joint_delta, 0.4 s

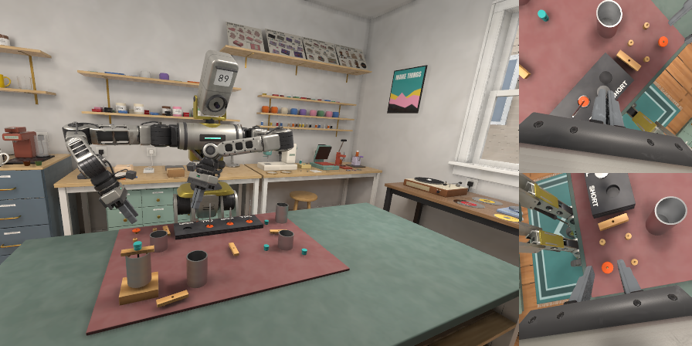R joints 92 91 -108 114 -66 65 -77, 326 -318 912, 0 50 -86, 100 1 0, 41. L joints 94 6 -100 107 -103 65 45, 353 -110 946, 18 -29 -94, -86 -51 0, 2. Torso joints 419. Base. Camera 1206 -222 1269, -90 38 -22, 38 92 6

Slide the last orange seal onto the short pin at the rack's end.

R468480481493489450491501 L480454495421501489467498
